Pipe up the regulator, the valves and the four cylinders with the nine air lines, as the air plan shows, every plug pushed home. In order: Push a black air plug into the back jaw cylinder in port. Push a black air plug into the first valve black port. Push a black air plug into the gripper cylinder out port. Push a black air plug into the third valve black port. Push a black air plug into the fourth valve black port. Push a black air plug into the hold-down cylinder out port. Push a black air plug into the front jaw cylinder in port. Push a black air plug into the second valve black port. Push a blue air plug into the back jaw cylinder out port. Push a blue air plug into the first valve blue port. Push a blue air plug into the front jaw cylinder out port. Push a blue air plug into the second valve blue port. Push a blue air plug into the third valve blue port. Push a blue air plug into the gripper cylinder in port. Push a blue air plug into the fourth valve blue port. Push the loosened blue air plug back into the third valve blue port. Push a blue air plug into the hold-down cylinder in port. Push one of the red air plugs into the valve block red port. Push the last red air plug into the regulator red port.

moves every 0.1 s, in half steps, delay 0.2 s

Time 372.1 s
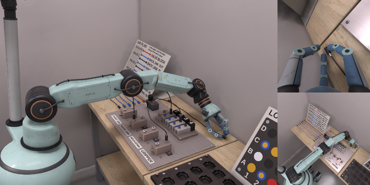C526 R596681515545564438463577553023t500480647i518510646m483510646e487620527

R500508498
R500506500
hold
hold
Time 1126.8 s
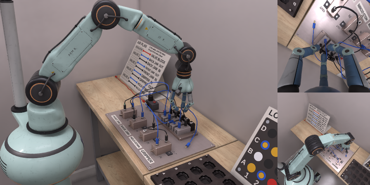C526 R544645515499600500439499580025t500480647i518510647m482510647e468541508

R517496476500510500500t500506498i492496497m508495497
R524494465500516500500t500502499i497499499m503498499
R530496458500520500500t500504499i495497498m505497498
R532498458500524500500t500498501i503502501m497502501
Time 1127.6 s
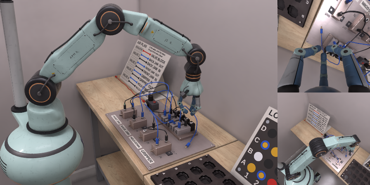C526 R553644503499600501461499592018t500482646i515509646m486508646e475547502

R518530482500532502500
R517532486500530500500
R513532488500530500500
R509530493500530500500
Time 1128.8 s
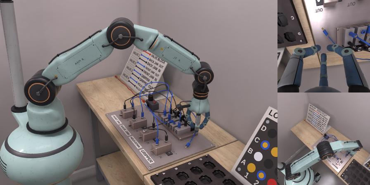C526 R559662499498600504532497595020t500482646i516509646m484509647e483558499

R495528509500530500500
R488534515500528500500
R482538520500526500500
R484530518500520500500
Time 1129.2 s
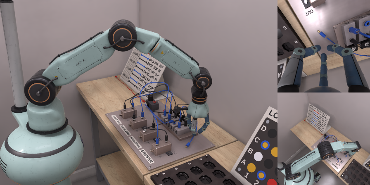C526 R558667500499600504550497587020t500482646i516509646m484509647e484559500

R488522515500514500500
R493512509
hold
hold
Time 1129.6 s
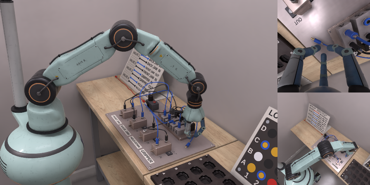C526 R554673504500600505561497579020t500482646i516509646m484509647e484560502

Rt500487500i497498500m503499500
Rt500486500
Rt500486500
Rt500484500
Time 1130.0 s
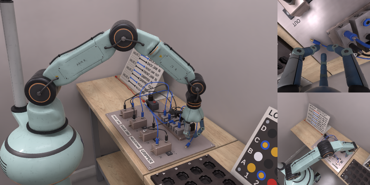C526 R554673504500600505561497579025t500471646i514508646m486508647e484560502

hold
hold
hold
hold
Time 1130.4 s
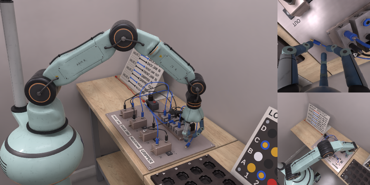C526 R554673504500600505561497579033t500457646i513507646m487508647e484560502

hold
R502482496500502500500
R503462492500506500500
R503442492498508500500
R503428492496510500500
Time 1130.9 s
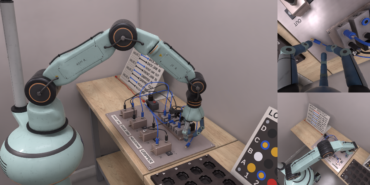C526 R555669503500600505562497578033t500457646i513507646m487508647e483558501

R501422494496510500500
R502422496496512500500
R500426498496518500500
R498426500496524502500
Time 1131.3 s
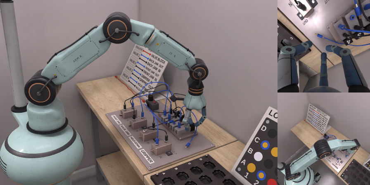C526 R555653501500600502568498573033t500457646i513507646m487508647e478551501

R492430505496530502500
R491434509498534502500
R487438513498536502500
R485440514498538502500
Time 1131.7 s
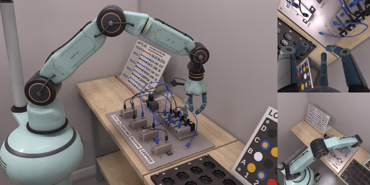C526 R554638502499600500582501557033t500457646i513507646m487508647e473545502

R486446516500538502500
R486452518500536502500
R486464518500536504500
R488474517500536504500
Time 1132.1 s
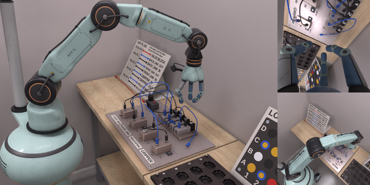C526 R551626506498600499595502532033t500457646i513507646m487508647e468540504

R487484513500536502500
R487490512500536502500
R487492512500536502500
R489492511500536502500
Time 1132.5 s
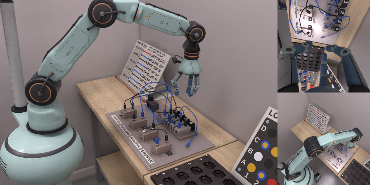C526 R548622509496600500600504504033t500457646i513507646m487508647e466538505

R489492511500536502500
R487492512500536502500
R487492512500536500500
R487494510500536500500
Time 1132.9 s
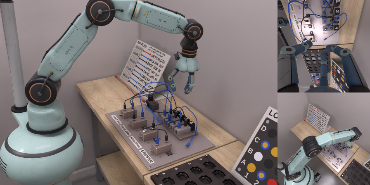C526 R545620511495600502597505477033t500457646i513507646m487508647e464536505

R485494510500536502500
R485494512500536502500
R487494512500536502500
R487496510502536502500
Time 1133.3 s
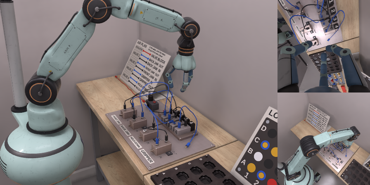C526 R542619514495600503587505451033t500457646i513507646m487508647e461534506

R485498510502536502500
R483500510500534500500
R487500510500528500500
R491500505500520500500
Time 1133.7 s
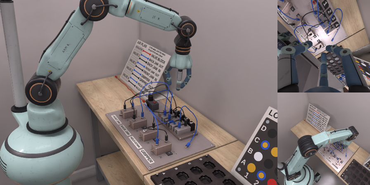C526 R539618516496600505571506430033t500457646i513507646m487508647e458532506

R496500502500510502500
hold
R500500500500500500500
hold
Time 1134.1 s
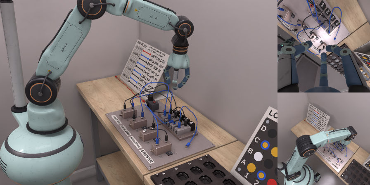C526 R538618517495600505565507424033t500457646i513507646m487508647e458532506

hold
R498500502500508500500
R496500504502518500500
R492502505504526502500
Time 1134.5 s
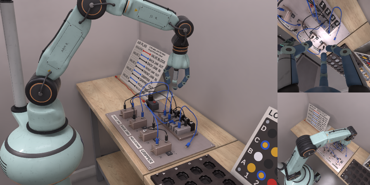C526 R537618517496600505563507422033t500457646i513507646m487508647e457531506

R489504505504532502500
R489504507504536500500
R489506509504534500500
R489508507504534502500
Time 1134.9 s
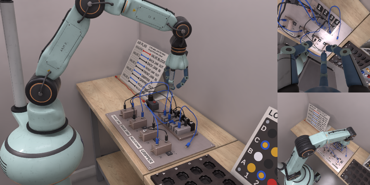C526 R535619519497600509540510409033t500457646i513507646m487508647e455530506

R491508505504534502500
R491508505504536502500
R491510507504536502500
R491512507504536502500
